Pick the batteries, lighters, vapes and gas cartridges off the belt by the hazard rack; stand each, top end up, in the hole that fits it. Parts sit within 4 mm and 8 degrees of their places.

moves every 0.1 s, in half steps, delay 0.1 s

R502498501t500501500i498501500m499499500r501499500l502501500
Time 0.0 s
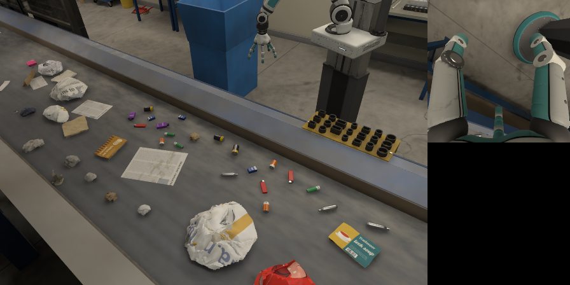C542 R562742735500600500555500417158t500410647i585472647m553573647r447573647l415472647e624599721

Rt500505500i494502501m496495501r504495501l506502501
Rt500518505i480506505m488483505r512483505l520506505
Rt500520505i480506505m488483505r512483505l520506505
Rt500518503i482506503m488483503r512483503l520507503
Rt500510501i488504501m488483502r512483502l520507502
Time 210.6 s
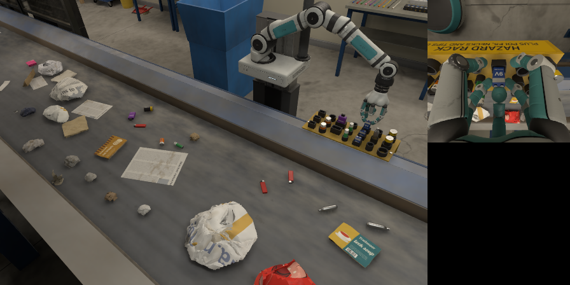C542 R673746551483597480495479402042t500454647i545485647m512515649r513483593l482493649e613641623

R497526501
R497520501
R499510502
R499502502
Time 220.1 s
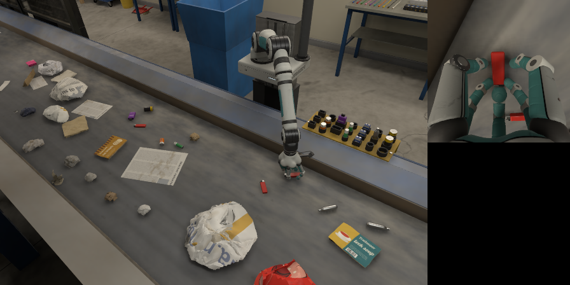C542 R574793511505600500420504441040t500455647i543486647m512514649r513483593l483493649e564661588

R494504504499498469500
R491502505500500456500
R491502505502500448500
R492504503501498444500
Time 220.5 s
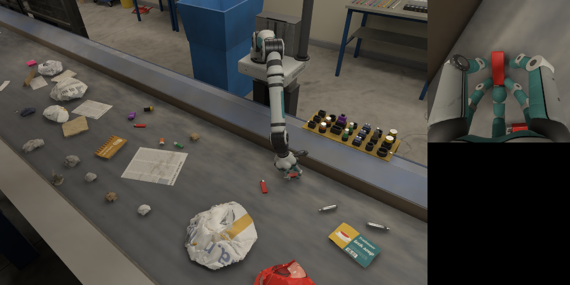C542 R573793512529596500423524441040t500455647i543486647m512513649r513483593l483493649e557663587

R492504503500500443500
R492504503499500445500
R495504502499500445500l508506496
R495502502499500449500
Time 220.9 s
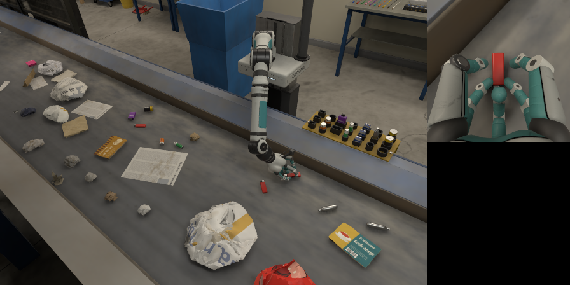C542 R572793511564577501439552441040t500455647i543486647m512513649r513483593l484492649e544673585

R494502504499500458500
R497500503498500475500
R498496504
R500478504
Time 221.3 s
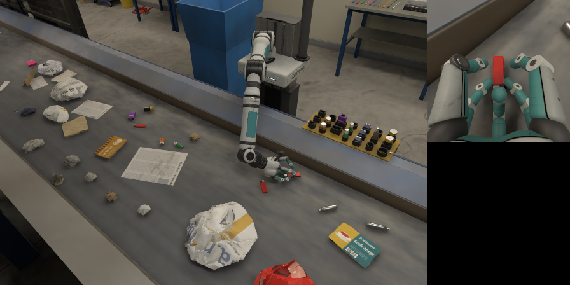C542 R572793511581559501453565441040t500455647i543486647m512513649r513483593l483493649e537687585

R500458504
R499434502
R499420502
R499424502
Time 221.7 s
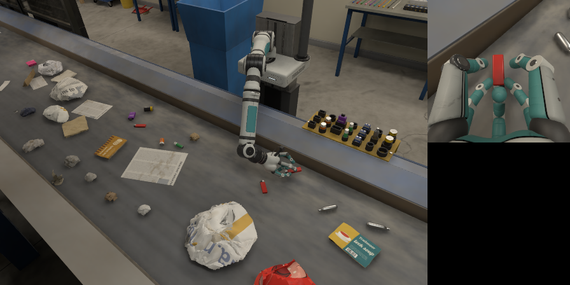C542 R572783511581559500453565441040t500455647i543486647m512513649r513483593l483493649e537680585

R500442504
R501468503
hold
hold
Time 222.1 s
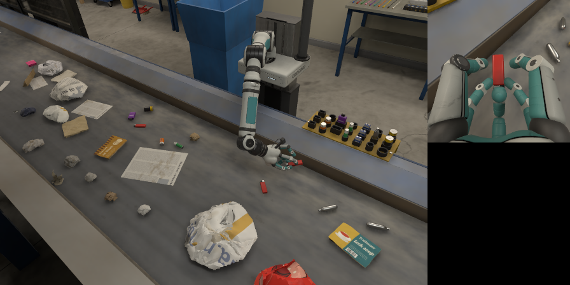C542 R572773511581559500453565441040t500455647i543486647m512513649r513483593l483493649e538670587

hold
R508486512500496511500
R520472520499492526500
R533460528496488542500
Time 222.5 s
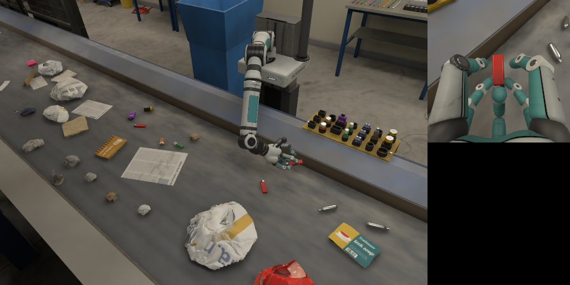C542 R573772513578563502451563440040t500455647i543486647m512513649r513483593l483493649e538668587

R541456536496484557500
R546450543492482571500
R547448546489482576500
R547448546486480575500
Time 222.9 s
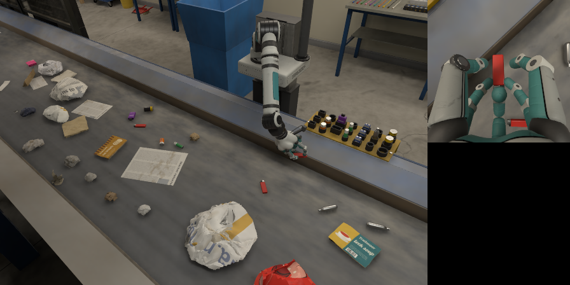C542 R581764520542591505436534431040t500455647i543486647m512513649r513483593l483493649e553645595

R547448546486480570500
R553438557482476564500
R561426574480470559500
R564416586477466555500
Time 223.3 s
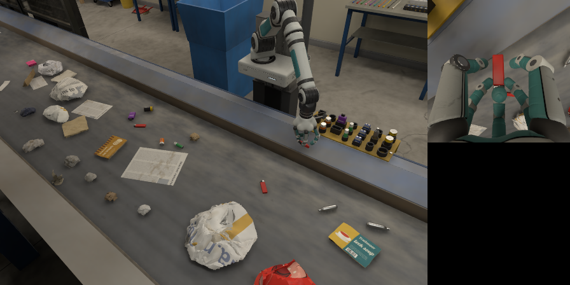C542 R590752531494600496442493419040t500455647i543486647m512513649r513483593l483493649e571628609

R563416593476464553500
R561426598472464551500
R556438600468462551500
R548466597467464544500
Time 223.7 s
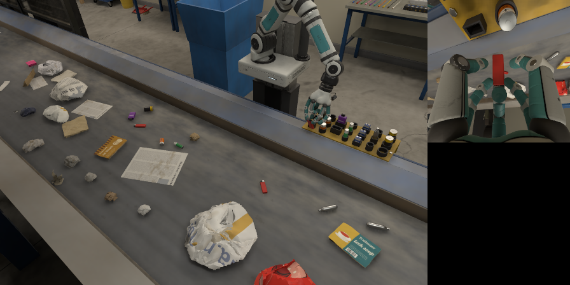C542 R602737548465590474470463412040t500455647i543486647m512513649r513483593l483493649e582615630

R539496588468466536500
R524514564475476526500
R514520537484486515500
R505522518494494508500
